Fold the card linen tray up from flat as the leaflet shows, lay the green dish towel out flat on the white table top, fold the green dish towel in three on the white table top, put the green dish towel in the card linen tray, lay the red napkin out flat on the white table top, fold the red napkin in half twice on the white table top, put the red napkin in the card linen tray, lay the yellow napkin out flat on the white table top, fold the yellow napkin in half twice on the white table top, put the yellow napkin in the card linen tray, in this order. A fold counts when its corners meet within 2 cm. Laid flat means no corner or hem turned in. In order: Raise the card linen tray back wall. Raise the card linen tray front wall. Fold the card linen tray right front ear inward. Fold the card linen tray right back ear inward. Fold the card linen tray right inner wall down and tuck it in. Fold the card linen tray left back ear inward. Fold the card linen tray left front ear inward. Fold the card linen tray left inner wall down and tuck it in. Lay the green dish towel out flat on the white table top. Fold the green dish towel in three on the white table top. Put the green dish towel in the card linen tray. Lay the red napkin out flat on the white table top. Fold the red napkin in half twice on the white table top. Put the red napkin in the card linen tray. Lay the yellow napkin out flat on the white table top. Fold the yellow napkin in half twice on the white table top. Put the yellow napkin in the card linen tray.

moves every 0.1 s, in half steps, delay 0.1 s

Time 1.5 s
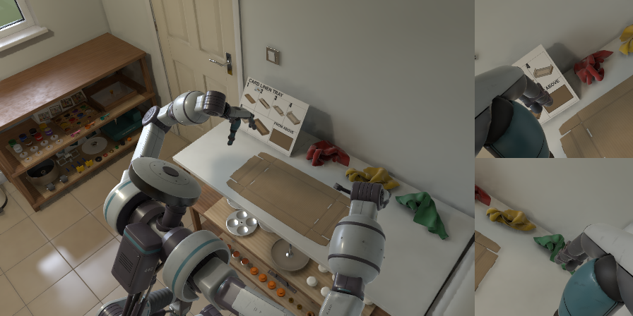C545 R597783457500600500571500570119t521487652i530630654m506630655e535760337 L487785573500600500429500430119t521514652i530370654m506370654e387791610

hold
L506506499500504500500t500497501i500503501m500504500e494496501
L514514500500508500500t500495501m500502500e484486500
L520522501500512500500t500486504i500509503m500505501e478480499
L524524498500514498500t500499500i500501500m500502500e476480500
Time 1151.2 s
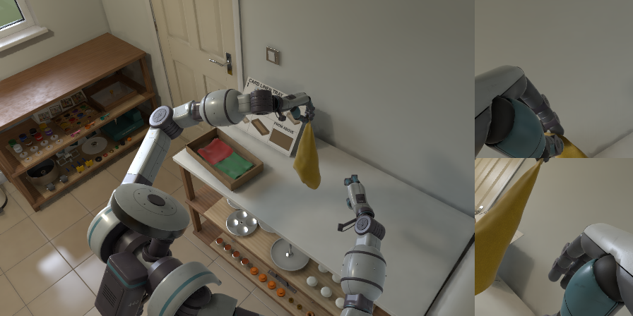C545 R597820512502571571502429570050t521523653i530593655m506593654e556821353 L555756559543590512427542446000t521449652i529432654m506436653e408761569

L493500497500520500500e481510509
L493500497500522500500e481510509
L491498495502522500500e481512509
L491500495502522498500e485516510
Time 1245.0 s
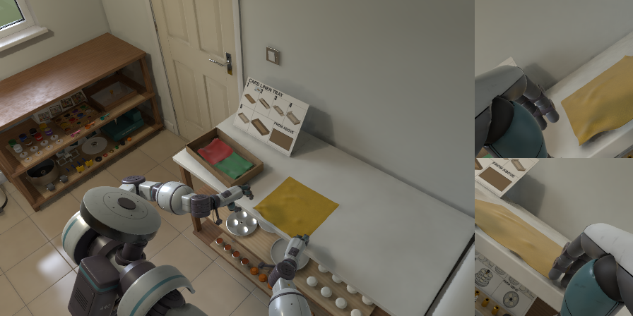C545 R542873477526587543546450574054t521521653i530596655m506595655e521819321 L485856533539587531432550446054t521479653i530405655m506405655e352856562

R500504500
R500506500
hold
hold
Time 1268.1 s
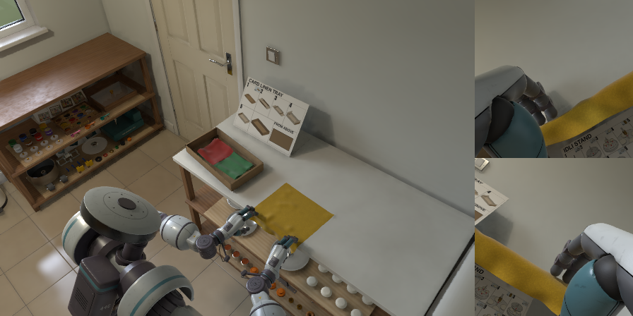C545 R532879483552558563537418544071t521512653i530604654m505604654e515844326 L492879522561557555458582461071t521488653i530396654m506396654e350879545

R500504500
L500502500
R500504500 L500504500
hold
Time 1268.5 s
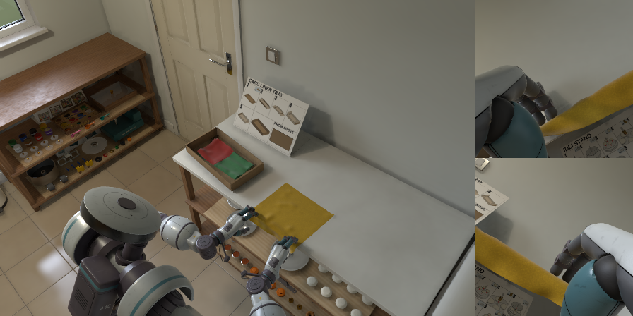C545 R532879483552558563537418544072t521512653i530604654m505604654e515844326 L491879522561557555458582461071t521488653i530396654m506396654e350879545

L500504500
Rm501499501
Ri500499501
hold
Rm500498500 Li500501501
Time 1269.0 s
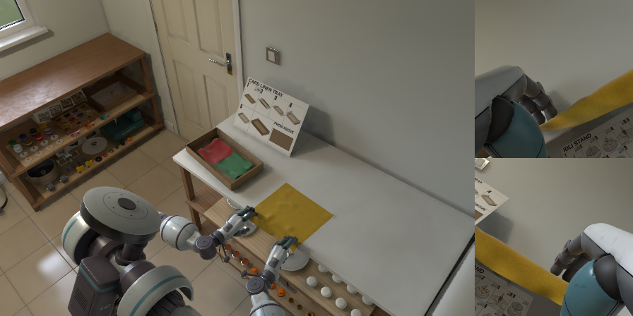C545 R532879483552558563537418544073t521512653i530605655m506605655e514845326 L491879522561557555458582461072t521488653i530395654m506395654e349879545

R500504500500500500500
hold
Rm500497500 Li500502500
Ri500498499
hold
Rm500496499 Li500502500m501502500
Ri500498500
Li500503500
hold
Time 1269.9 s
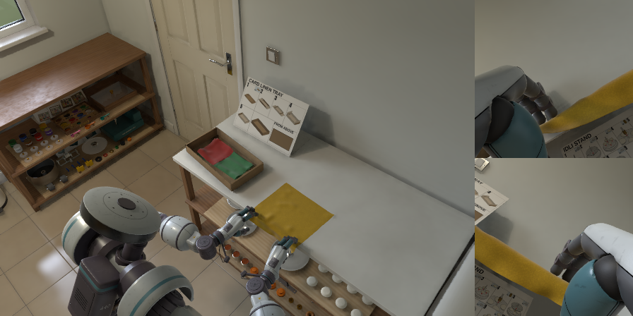C545 R532879483553557563537418544072t521512653i530604654m506605654e514845326 L491879522561557555458582461072t521488653i530395655m506395654e349879545

Lm500502500
R502502502502500500500t501501500m500499500 L502502502500500500500t500498500m499503500
R505500503507500495500t501505500i500497500m500498500 L503500504504500497500i500501500m499501500
R507500505511500492500t500502500i500499500m500499500 L505498503505500495500t501495500i500503500m500502500
R505500505511500490500t500504500i500496500m500496500 L505496503505500495500t500499500i500501500m500502500
R503498506511500490500t500504500i500495500m500495500 L505494503505500493500t500496500i500505500m500505500
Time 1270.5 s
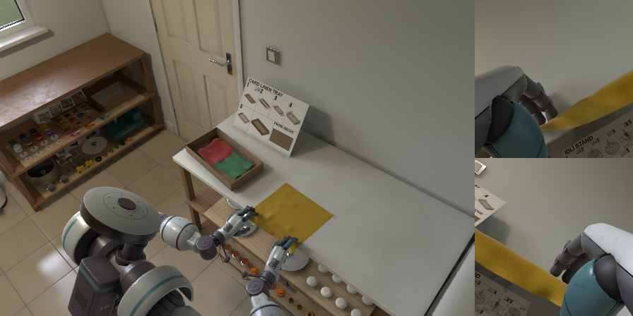C545 R533879484554553565534415540068t522515653i530602654m506604654e514847326 L492879523562555557460584463069t521486653i530397655m506397654e349879545

R503498504513500490500i500495500m500495500 L505494503507500493500t500496500m500505500
R503498504513500490500t500504500i500495500m500495500 L505496503505500493500i500504500m500505500
R503502504511500492500t500504500m500495500 L505496505505500495500t500497500i500505500m500505500
R503502506509500493500t500502500m500499500 L505496505505500495500t500497500i500505500m500505500
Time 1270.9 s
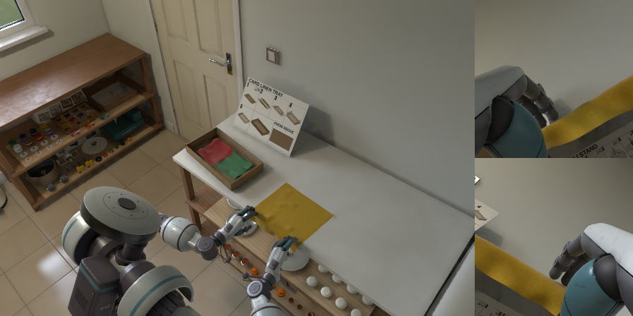C545 R533878485557543569528410533059t522518653i530597654m506598654e512850328 L493878523564550559464587466060t521482653i530401655m506402655e350880544

R503500506509500493500t500499500m500499500 L503496504505500495500t500496500i500506500m500505500
R505500503509500493500t500502500i500496500m500497500 L502498502503500495500t500496500i500506500m500505500
R504500501509500493500t500504500m500495500 L502498502505500495500t500496500i500506500m500505500
R502498502507500495500i500495500m500495500 L504496501503500495500t500496500i500506500m500505500
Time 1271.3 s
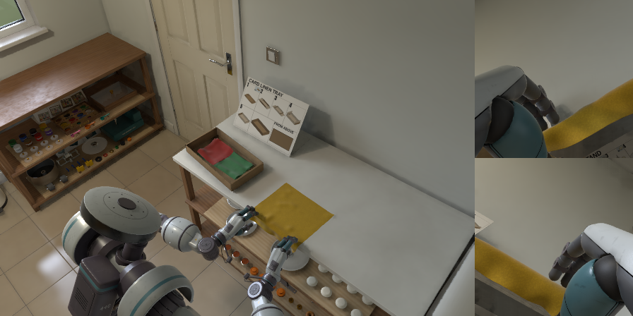C545 R534878486560536572523407527054t522520653i530594654m506595654e511854329 L494877524566546560466589469049t522478653i530408655m506408655e350880544

R501496504502500498500t500504500i500496500m500495500 L502494502t500496500i500505500m500505500e503492506
R500494502496500503500t500504500i500496500m500495500 L502494502498500500500t500495500i500506500m500505500e503490508
R500492500493500505500i500496500m500495500 L500494502498500502500t500495500i500504500m500504500e503494506
R502492500491500507500t499505500i500496500m500495500 L502496502497500505500t500495500i500505500m500505500
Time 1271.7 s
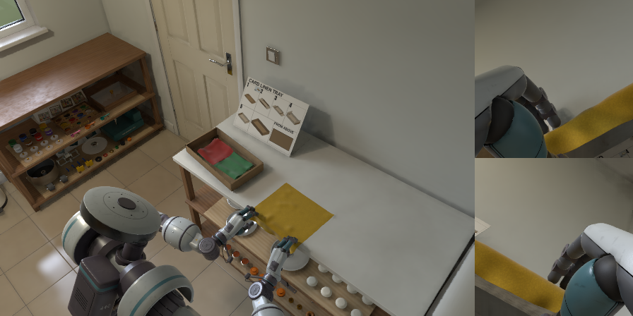C545 R534877486560533573521406526043t522525653i530589654m506589654e511854330 L494876525567544561468590470038t522473654i530415655m506415655e350879545

R502490502489500510500i500496500m500495500 L502494502497500505500t500495500
R502488502489500510500t500506500i500496500m500495500 L502492502495500505500t500494500i500504500m500504500
R500488500489500508500t500504500i500496500m500495500 L500494500495500505500t500494500m500503500
R500490500491500507500t500504500i500496500 L500494500t500498499i500503499m500501499
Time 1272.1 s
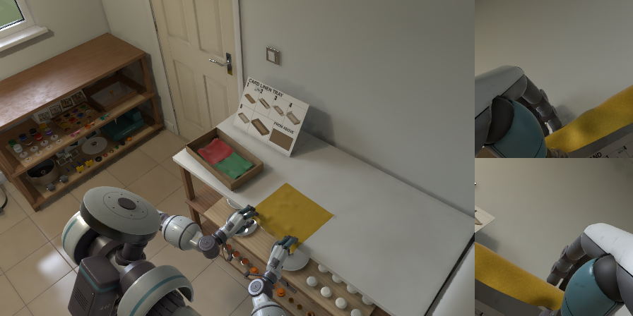C545 R535876486558542570527409532033t521530653i530584654m506583655e512851329 L495875525565547559465588468028t522468654i530419655m506420655e351878545

R500494500t500504500 Lt500494498i500506498m500502499
Rt500504500i500498500 Lt500492498i500508498m500504499
Rt500501500m500499500 Lt500491498
Rt500504499i500496499m500497499 Li500506499
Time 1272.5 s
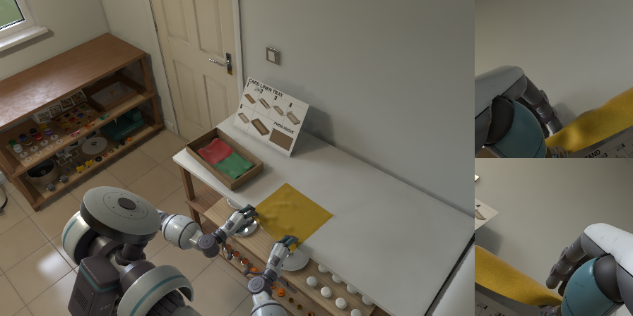C545 R535874486556547568530411536024t522535653i530580654m506580655e513849328 L495874525565549559464587467017t522461652i530424654m506423654e351878545

Rt501508498i500494499m500495499
Lt500501500i500503499
Ri500496499 Lt500503501
Rm500497499 Li500502500
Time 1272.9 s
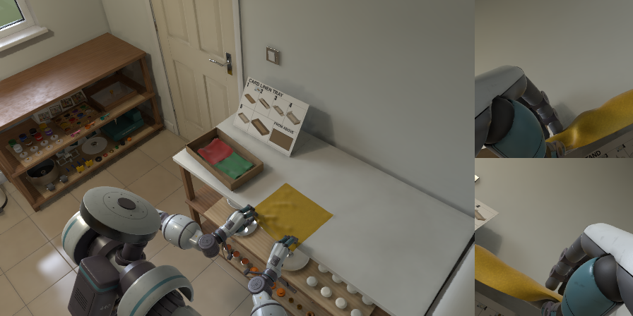C545 R535874486556546568530411535015t522542652i530576654m506577654e513849328 L495874525565549559465587467010t522456651i530426654m506425653e351878546

Rt499498501i500498500m500498500 Lt500504501i500501500m500499500
Rt499497501i500499500 Lm500499501
Rt499496501
Rt499498501
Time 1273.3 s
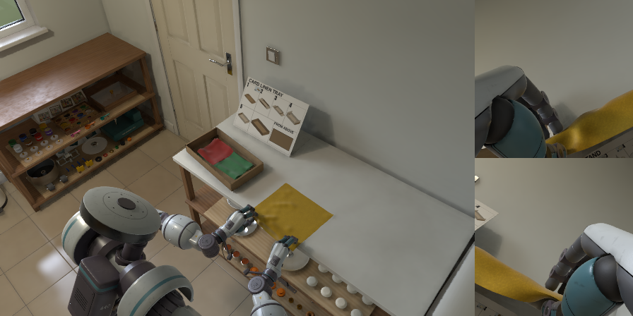C545 R535874486556546568530411535014t522541652i530576654m506576654e513849328 L494874525565549559464587467015t522460652i530425654m506424654e351878545

Lt500501501i500501500
Rt500499500
hold
Rt500499500 L502502502
Lm500501500
L500502500499500504500
L498502498493500509500t500502500i500499500m500498500
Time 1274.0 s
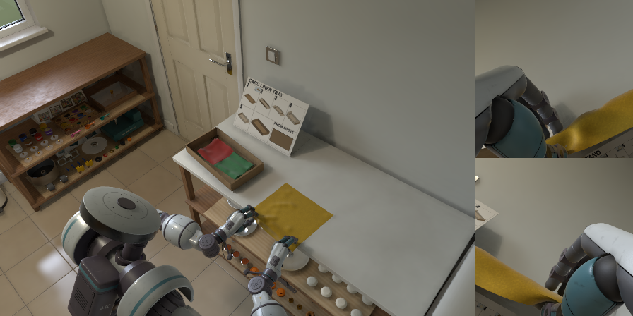C545 R535874486557546568530411535017t521538653i530576654m506576655e513849328 L495874525565549559464587467017t522461653i530424655m506424654e351878545

L495502497490500512500i500497500m500497500
Ri500500501 L495504497486500514500t500506500i500494500m500494500
L495506497t500501500i500498499m500499499
L495512497500500500500t500504500i500496499m500497499e494500501
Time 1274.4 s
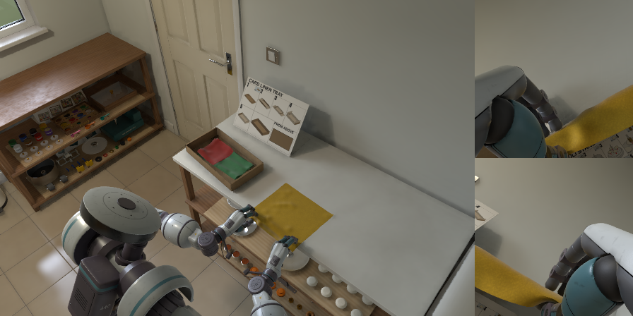C545 R534874486557546568530411535018t521538653i530576654m506576655e513849328 L494874524561557555458582462024t522464653i530419655m506419655e351878546

L496518499510500488500t500501500i499499499e489504496
Ri500499499 L498522500516500483500t500505500i499496499m500496499
L500520500516500483500t500503500i499499499m500499499
L502520500514500484500t500506500i500496500m500497500
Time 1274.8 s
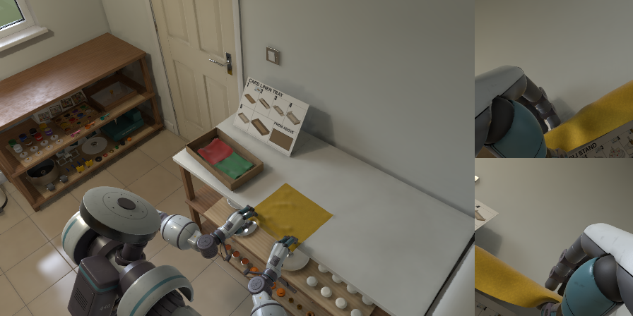C545 R534874486556546568530411535018t521538653i530576655m506576655e513849328 L493876524564550558463586466033t521467653i530414654m506413654e350878545

L503516504514500484500t500504500i500499500
L505514505514500486500t500507500i500496500m500497500
L505510503511500490500t500507500i500494500m500495499
Lm500495499
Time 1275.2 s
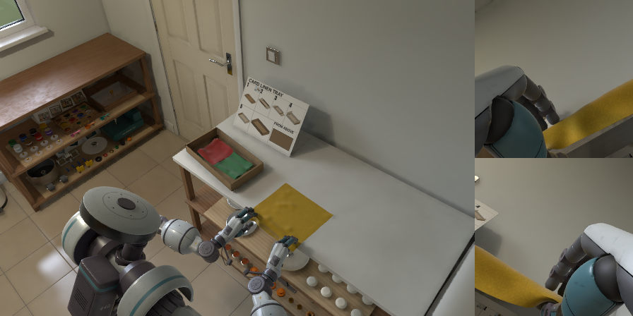C545 R534874486557546568530411535018t521538653i530576654m506576655e513849328 L493878524569537563473593475044t521473653i529408654m506408655e349881543

hold
L500500502i500501500m500500501
hold
hold
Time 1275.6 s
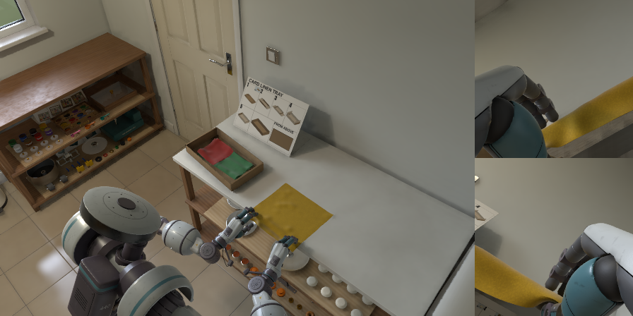C545 R535874486557546568530411535018t521538653i530576654m506576655e513849328 L494879524569534563475594477054t521478653i529404654m506403654e349881542

Lm500501500
hold
hold
hold
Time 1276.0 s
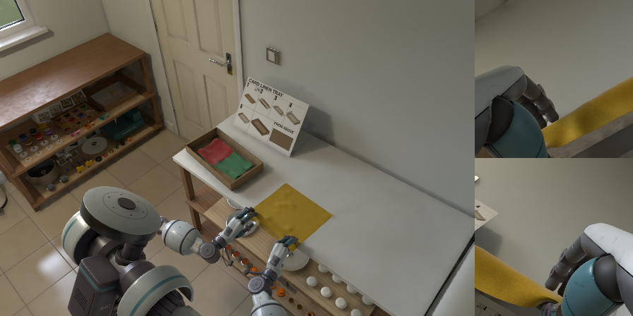C545 R535874486557546568530411535018t521538653i530576654m506576655e513849328 L494879524569534563475594477053t521478653i529405654m506405655e349881542

hold
hold
hold
hold
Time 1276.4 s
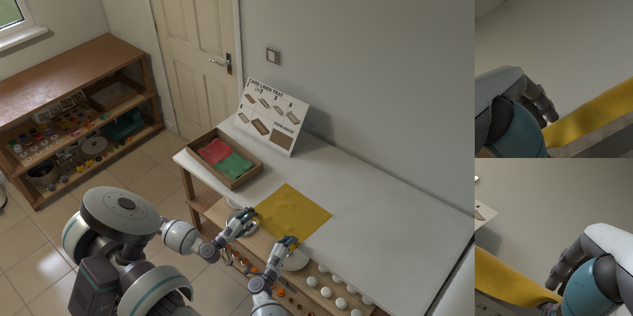C545 R535874486557546568530411535018t521538653i530576654m506576655e513849328 L494879524569534563475594477053t521478653i529405654m506405655e349881542

hold
L502502500
L502506500
L502508502
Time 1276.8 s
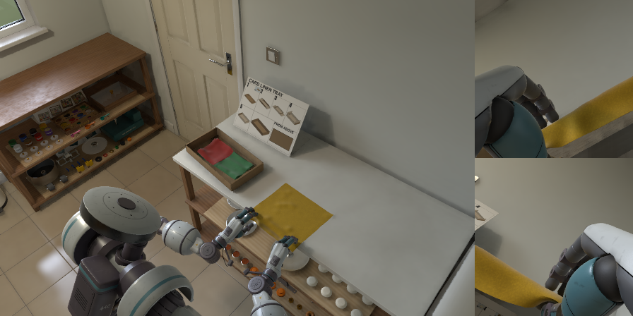C545 R535874486557546568530411535018t521538653i530576654m506576655e513849328 L494879524569534563475594477053t521478653i529405654m506405655e349881542

Lm500501500
L500506502500500500500
L500504500i501502500
Lm500503499
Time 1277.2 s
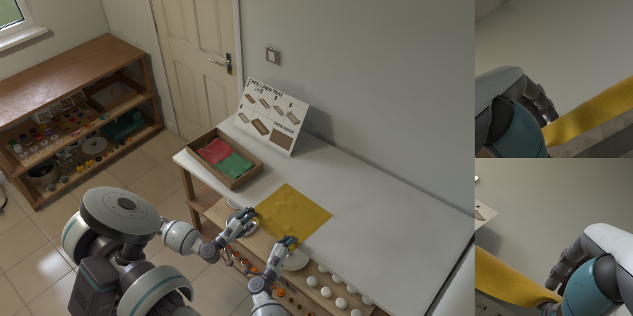C545 R534874486557546568530411535018t521538653i530576654m506576655e513849328 L494879524570534563475594477054t521478653i529404654m506403655e349881542

hold
Li500503500m500504499
hold
Li500504500
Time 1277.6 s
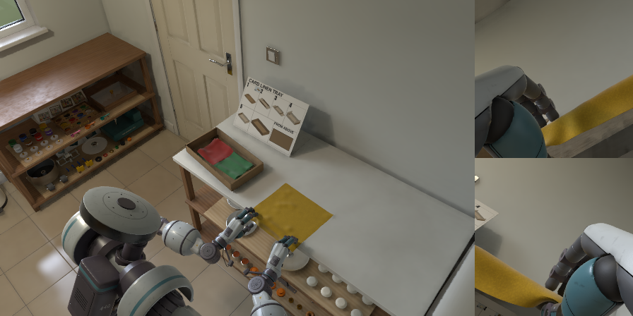C545 R534874486557546568530411535018t521538653i530576654m506576655e513849328 L494879524570534564475594477054t521478653i530404655m506404654e349882542

Lm500505499
hold
Lm500505500
Li499504500
hold
Lm501505499
L502506502
L503504504i500504500
L505504505
L507504507
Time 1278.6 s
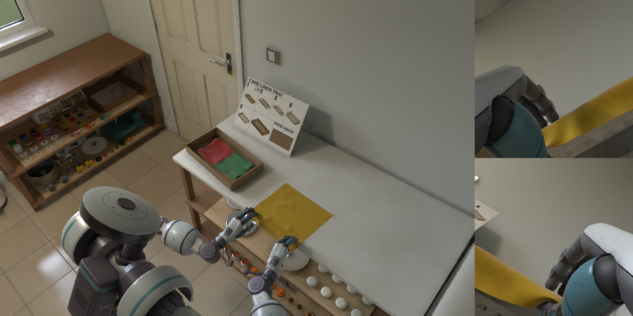C545 R534874486557546568530411535018t521538653i530576654m506576655e513849328 L494879525570533564475594478052t521478653i529406655m506406654e349881542

L507504507
L507504507
Lm499502500
L505504505i501501499
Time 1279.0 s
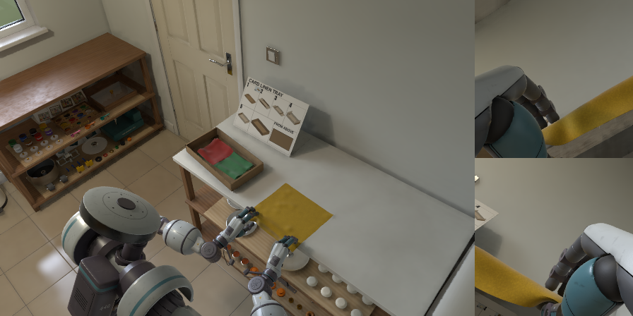C545 R534874486557546568530411535018t521538653i530576654m506576655e513849328 L495879526570533564475594478051t521478653i529407655m506407654e349881542

L505504505m499501500
Li501500499
hold
Li500499500m500501500
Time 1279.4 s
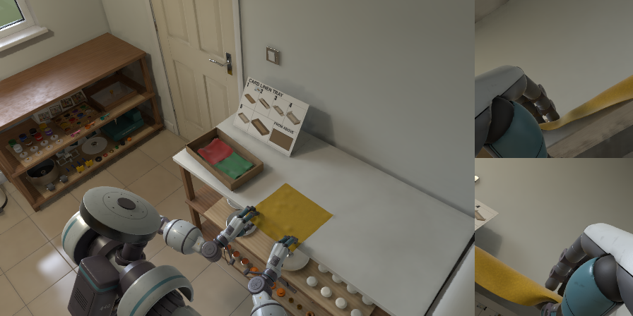C545 R534874486557546568530411535018t521538653i530576654m506576655e513849328 L495879526570533564475594478051t521478653i530407654m505407654e350881542

Lm500501500
Lm501500500
Li499500501
Li499500501
hold
Li500501500
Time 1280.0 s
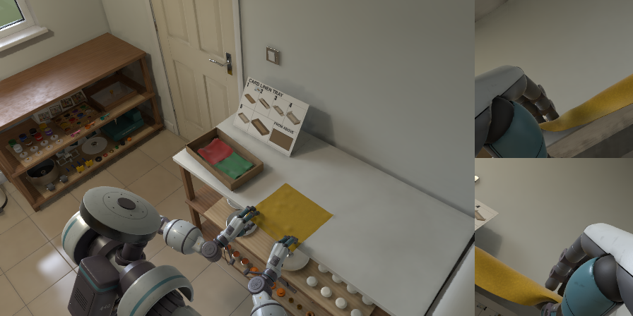C545 R534874486557546568530411535018t521538653i530576654m506576655e513849328 L495879526569534563475594477053t521478653i530405655m506405654e350881542

L500500502496500503500t500498500i500502499
L500496502493500507500t500495500i500505499
L500492502490500512500t500498500i500503500
L500490500488500512500t500501500i501500500m499500500
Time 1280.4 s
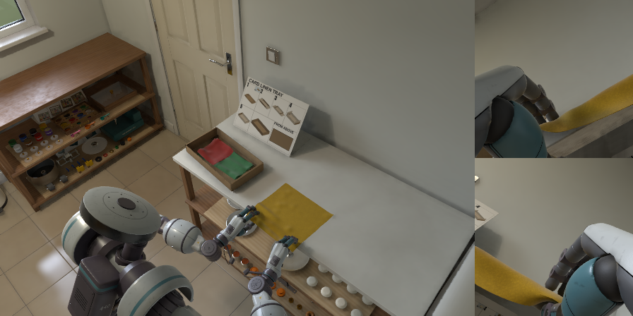C545 R534874486557546568530411535018t521538653i530576654m506576655e513849328 L495878526568538562472593475049t521476653i530407654m506406654e349881543

L498490500488500512500t500497500i500502500m500501500
L500490500490500512500t500499500m500501500
L500488502490500512500t500496500i500505500m500505500
L502488500490500512500t500496500i500505500e508488513
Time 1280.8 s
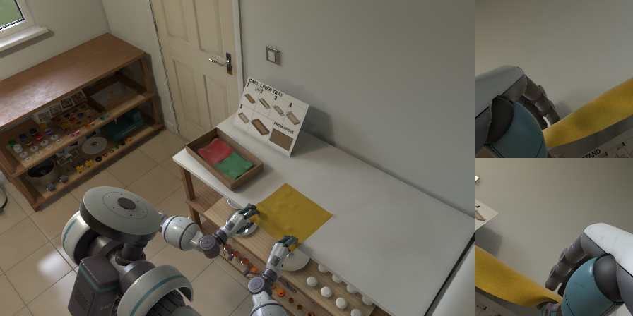C545 R534874486557546568530411535018t521538653i530576654m506576655e513849328 L495877526565548559464587467046t521474653i530409654m506407654e349880544

L500488502488500512500i500505500m500504500
L502488502488500512500t500496500i500505500m500504500
L502492502490500514500t500496500i500505500m500504500
L502490502490500512500t500496500i500504500m500504500
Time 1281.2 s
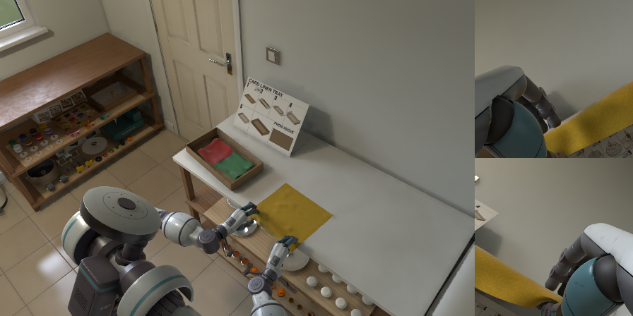C545 R534874486557546568530411535018t521538653i530576654m506576655e513849328 L495875526560559554457581460036t522470653i530415655m506413654e351878546

L502492502490500512500t500496500i500504500m500504500
L502492502488500512500t500496500m500504500
L502492502488500512500t500496500i500503500m500504500
L502494502488500512500t500499500i500501500m500501500e516486512
